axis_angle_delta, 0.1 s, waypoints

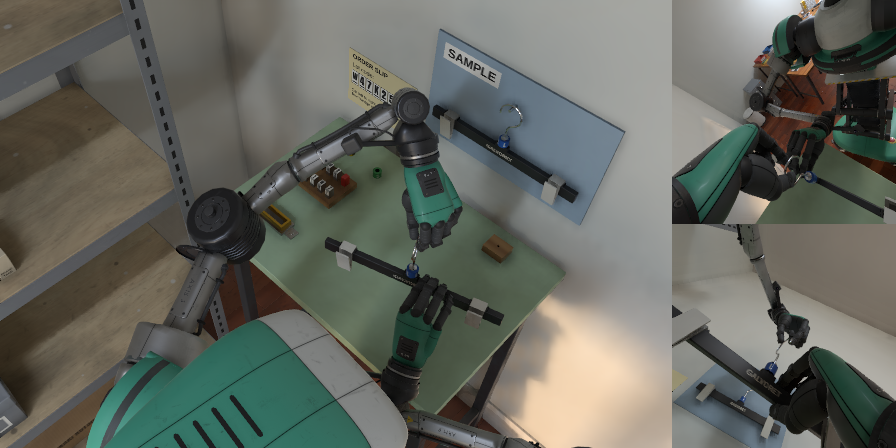R 503 -18 169, 100 4 3, -3 6 100, 18, tips 14 21 124, 20 55 126, 4 54 126, -13 53 122, -28 49 109. L 507 12 280, -1 -1 -100, 64 77 -1, 3, tips 16 -33 124, 16 -58 126, 6 -44 72, -10 -40 64, -22 -40 58. Base. Camera -115 -176 1144, 54 29 -79, 48 -88 0

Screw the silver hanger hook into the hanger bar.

right position: 0.0 0.0 0.0; rotation: -0.70 -0.32 0.64 0.7; gripper: 0.4; thumb: 0.0 2.9 -0.9; index: -0.1 -1.7 -0.7; middle: 0.0 -0.6 -0.3; ring: 0.0 -0.3 -0.1; little: 0.1 -0.1 0.0
left position: -0.1 0.1 0.2; rotation: 0.08 -0.05 1.00 11.6; gripper: 0.5; thumb: 0.0 0.3 0.0; index: 0.0 -0.4 0.0; middle: 0.0 0.0 0.0; ring: 0.0 0.0 0.0; little: 0.1 0.0 0.1
base: 0.0 0.0 0.0
